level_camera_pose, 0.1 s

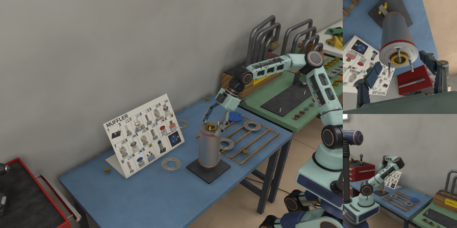R 183 868 1161, -47 86 -19, 39 1 -92, 111. Base. Camera 1144, 0 57 82, 100 0 0
R546717540453586481539501408111 B500500500

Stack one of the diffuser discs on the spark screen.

R546716540453586481539501408119
